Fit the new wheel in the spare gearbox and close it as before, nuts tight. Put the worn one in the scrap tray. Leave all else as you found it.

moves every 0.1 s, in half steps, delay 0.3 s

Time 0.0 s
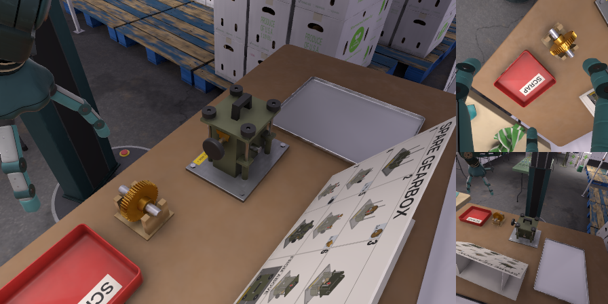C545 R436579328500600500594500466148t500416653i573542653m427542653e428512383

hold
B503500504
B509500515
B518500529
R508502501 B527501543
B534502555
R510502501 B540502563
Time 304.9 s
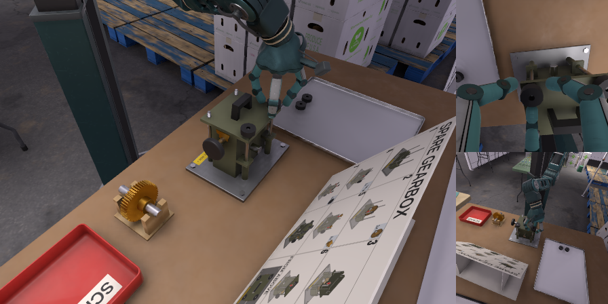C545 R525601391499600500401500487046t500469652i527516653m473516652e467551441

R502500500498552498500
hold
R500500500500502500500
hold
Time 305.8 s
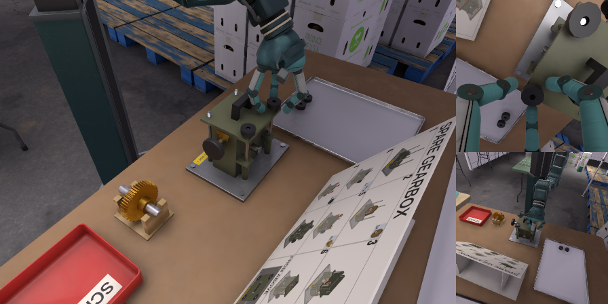C545 R526601391501600500418501557045t500469652i527515653m473516652e465554448

Rt500512495i483490491m516491492
Rt500524487i469482478m530483479
R500498500500496500500t500529483i464479472m535480473
R500494500500482500500t500526485i466481474m532481476
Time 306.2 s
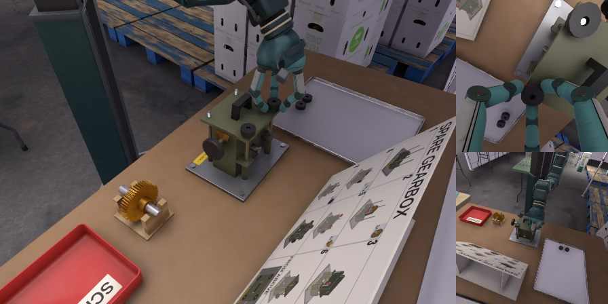C545 R525601391501600500418500557030t500477652i520512652m480512652e465554448

R502492500500464500500t500529482i464479471m534480473
R502492500500442500500t500533479i461477465m538478467
R500492500500428500500t500536475i458476459m541477461
R502492502500422500500t500536474i457475458
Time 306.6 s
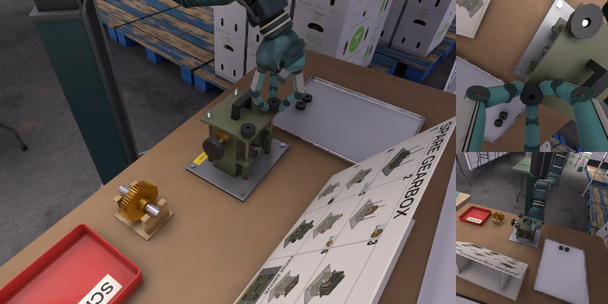C545 R525601391500600500413500549023t500479651i517510651m483510650e465553447

R500494502500422500500
R500500500502422500500i458476459
R500502500502422500500
R502500502500424500500
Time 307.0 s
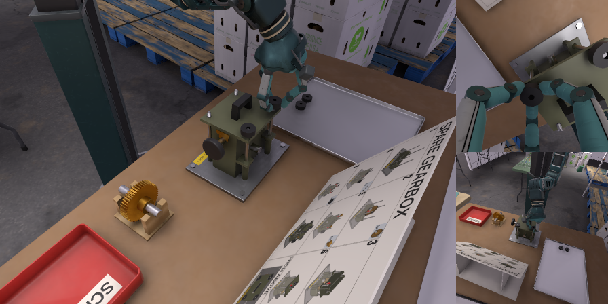C545 R525600391500600499400500496023t500480650i517510651m484510650e467551441

R500500500500434500500
R500500502502462500500
R500500502
Rt500533478i460477464m538478466
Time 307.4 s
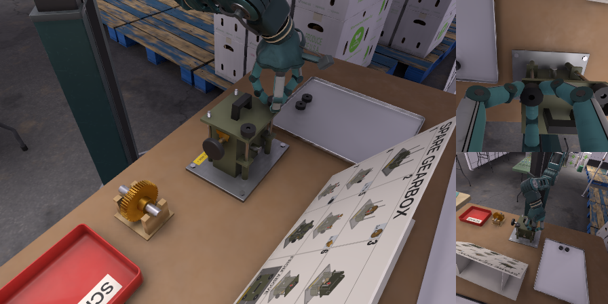C545 R525600391500600499419500442023t500480650i517510651m483510650e471547433

R502500502t500535475i458476460m540477462
R502498502t500536475i458475459m541476461
R500490502500504502500
R500484504500508500500
R502482504500510500500i459476460m540477462
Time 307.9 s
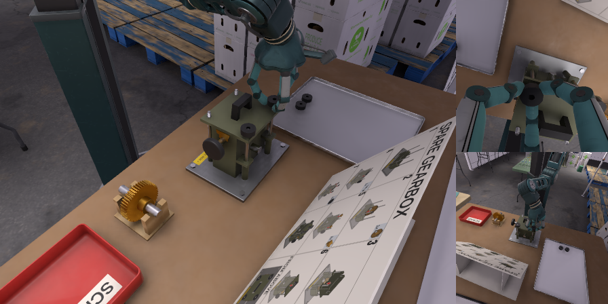C545 R525600391500600500425501434023t500480650i517510651m483510650e472546432

R504482506500512500500t500531480i463478468m535479470
R509480511500522500500t500526485i468481476m530482478
R514484523500530500500
R521496538500532502500
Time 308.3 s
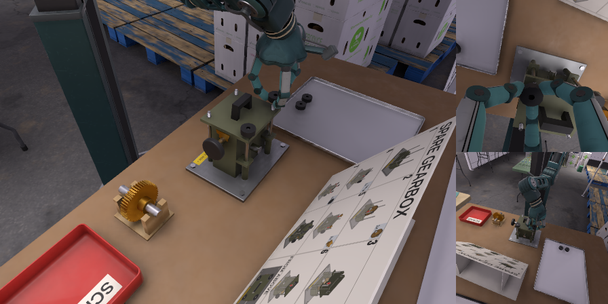C545 R526596392500600500422501438023t500480650i517510651m484509650e472547433

R530510550498534502500
R537524561498532500500t500528484i467480474m531481476
R539536567500530498500t500531480i463478468m535479470
R537544567500526498500t500533478i462477465m537478467
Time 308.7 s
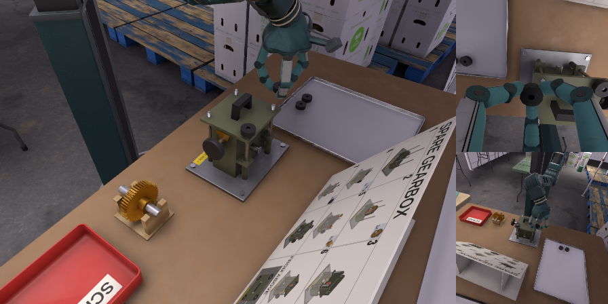C545 R530594398500600501410500457023t500479650i517510651m483510650e471550440

R533552566500522500500t500531480i464478469m535479471
R531560562500516500500t500535476i460476463m538477465
R531564560500510498500t500537474i459475459m540476462
R530564552500508498500i459475459
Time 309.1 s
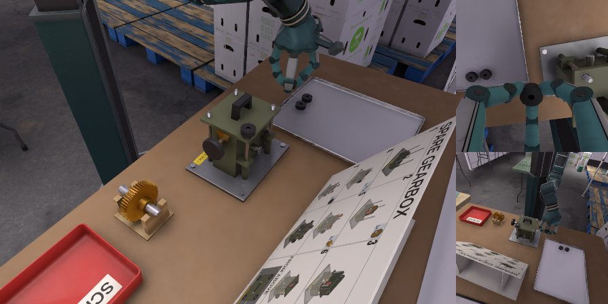C545 R538603413500600500403500477023t500479650i517510651m484509650e469553450

R526564546500508498500i459475459
R517562535i459475460
R510560523
R509558513
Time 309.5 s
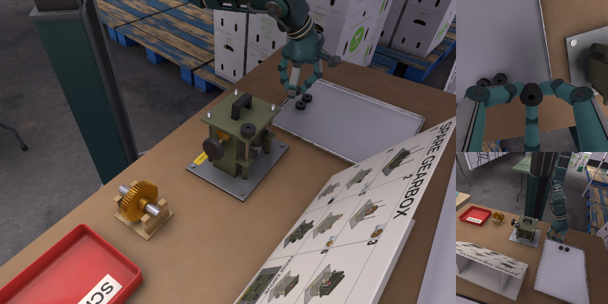C545 R545617425499600500401499486023t500479650i517510650m484509650e470553454

R507552508
R504540506i459475460m540476462
R502530504i459475460m540476462
R500520500t500536474i459475461m539476463
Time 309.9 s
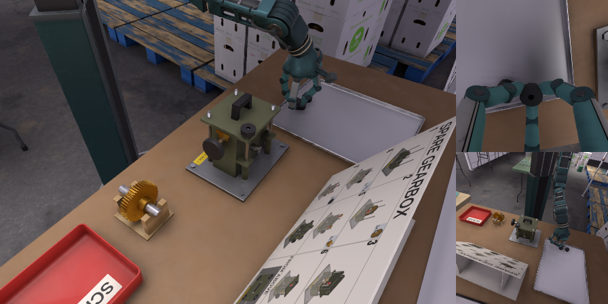C545 R547630430500600500401500487022t500479650i517510650m484509650e473552454

R498514500t500532479i464477469m535479471
R498510500t500527484i470480476m529482478
R500508500i470480476m529482478
R500504500i469480476m529482478
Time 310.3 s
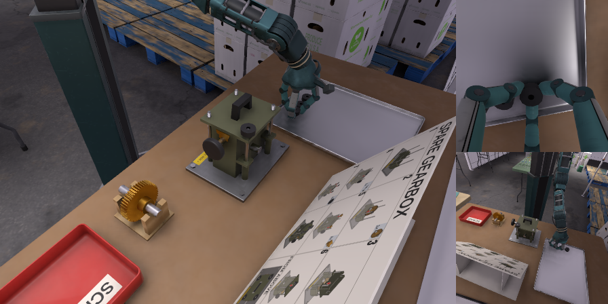C545 R548636430500600500401500487022t500479650i517510651m484509650e476551453

Rt500530481i466478472m532480474
Rt500534477i463476466m536478468
Rt500537474i460475461m539476463
Rt500526484i470481477m529482478
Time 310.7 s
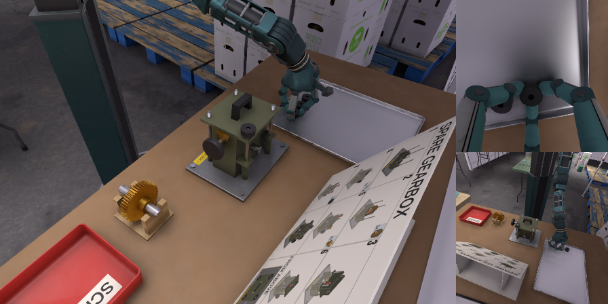C545 R548638430501600500401501487023t500479650i517510651m484509650e476551453

Rt500507497i492495496m508495496
Rt500499500i501500500m499500500
Rt500499500i501501500m499501500
Rt500498500i501501500m499501500
Rt500498500i502501500m499501500
Rt500494501i507504501m494503501
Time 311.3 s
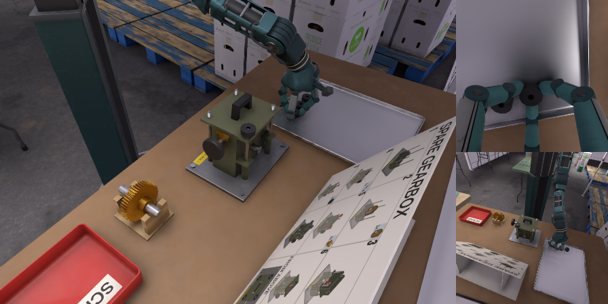C545 R548637430501600500401501487026t500477651i518510651m482510651e476551453

Rt500491501i509505501m491505501
Rt500490502i510506502m490506502
Rt500491502i509505502m491505502
R498500502t500494501i507504502m492504502
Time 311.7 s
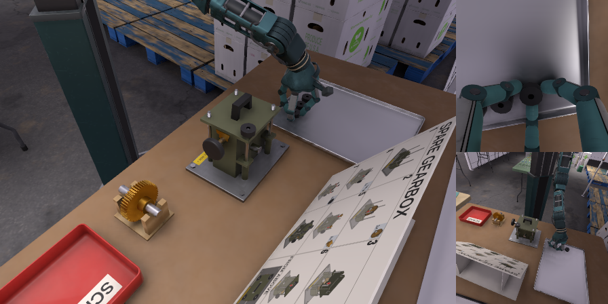C545 R548637430501600500401501487036t500472651i523513651m478513651e476551453

R498484502t500498500i503502501m497502501
R500466502t500510497i490494497m510494497
R500458500t500522493i474485489m526485489
R500464500t500499500i500500501m500500501
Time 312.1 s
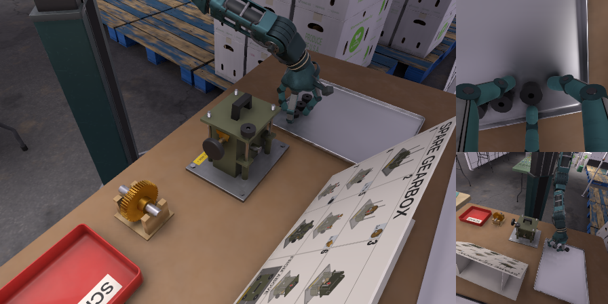C545 R548636430500600500401500487054t500464653i530518653m470517653e475552453

R500480500t500495503i507504503m493504503
R500494500t500490504
hold
hold
